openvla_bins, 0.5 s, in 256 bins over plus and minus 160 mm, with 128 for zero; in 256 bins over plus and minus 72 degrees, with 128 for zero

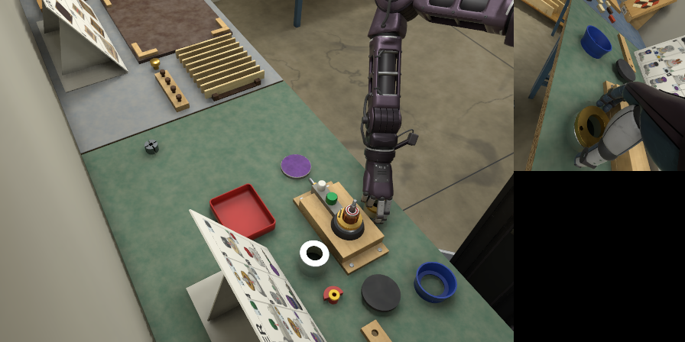R 276 78 1013, -4 63 78, -1 78 -63, 69, tips 12 -2 105, 20 80 106, 5 80 105, -8 34 53, -18 33 48. Base. Camera 861, 0 -63 -78

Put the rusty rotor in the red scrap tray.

129 109 105 128 128 128 218 128 128 128 128 128 128 128 128 128 128 127 129 129 128 129 128 128 128
